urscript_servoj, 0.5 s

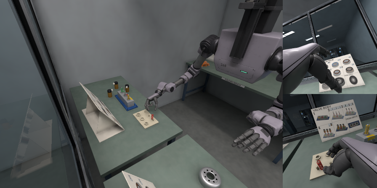R joints -23 27 110 35 -26 49, 429 -326 74, 39 64 -67, 87 -50 3, 38, tips 15 20 124, 23 73 126, 5 73 125, -11 40 66, -27 38 59. L joints -31 6 138 0 -17 24, 411 263 280, 78 -24 -58, -62 -22 -75, 96, tips 15 12 123, 26 -105 124, 5 -106 125, -16 -106 122, -40 -102 103. Torso joints 588. Base. Camera 960 384 786, -44 -72 -54, -85 52 0
servoj([-0.4064, 0.4755, 1.9160, 0.6073, -0.4536, 0.8554]) # right
rq_move(155) # right
set_thumb([0.015, 0.020, 0.124]) # right
set_index([0.023, 0.073, 0.126]) # right
set_middle([0.005, 0.073, 0.125]) # right
set_ring([-0.011, 0.040, 0.066]) # right
set_little([-0.027, 0.038, 0.059]) # right
servoj([-0.5480, 0.1088, 2.4140, -0.0047, -0.2992, 0.4236]) # left
rq_move(0) # left
set_thumb([0.015, 0.012, 0.123]) # left
set_index([0.026, -0.105, 0.124]) # left
set_middle([0.005, -0.106, 0.125]) # left
set_ring([-0.016, -0.106, 0.122]) # left
set_little([-0.040, -0.102, 0.103]) # left
set_torso([0.588])
set_base([0.000, 0.000, 0.0000])

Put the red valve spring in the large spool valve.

servoj([-0.3683, 0.3867, 1.8813, 0.5805, -0.4833, 0.7905]) # right
rq_move(180) # right
set_thumb([0.015, 0.025, 0.124]) # right
set_index([0.023, 0.068, 0.126]) # right
set_middle([0.005, 0.069, 0.125]) # right
set_ring([-0.012, 0.040, 0.066]) # right
servoj([-0.5475, 0.1058, 2.4152, 0.0016, -0.3007, 0.4150]) # left
